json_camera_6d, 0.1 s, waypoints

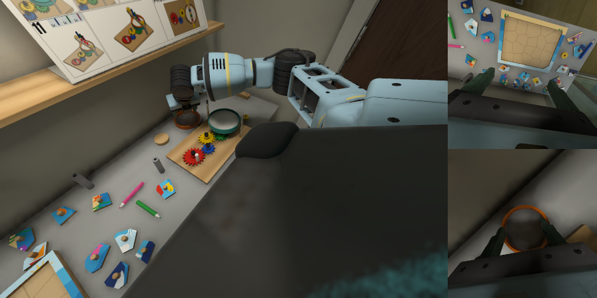R -163 -156 675, -19 21 96, 91 -33 26, 72. L -435 204 141, 0 62 78, -58 64 -51, 110. Base. Head -55 52. Camera 1241, 0 -62 -78
{"right": {"position": [-0.163, -0.156, 0.675], "rotation": [-0.373, -0.920, 0.122, 0.907, -0.334, 0.255], "gripper": 0.072}, "left": {"position": [-0.435, 0.204, 0.141], "rotation": [0.815, 0.455, -0.358, -0.579, 0.640, -0.505], "gripper": 0.110}, "base": [0.000, 0.000, 0.000], "head": [-0.953, 0.902]}

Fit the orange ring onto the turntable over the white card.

{"right": {"position": [-0.163, -0.150, 0.685], "rotation": [-0.379, -0.916, 0.134, 0.905, -0.336, 0.260], "gripper": 0.072}, "left": {"position": [-0.434, 0.204, 0.140], "rotation": [0.815, 0.454, -0.359, -0.579, 0.640, -0.505], "gripper": 0.110}, "base": [0.001, 0.000, 0.000], "head": [-0.950, 0.900]}
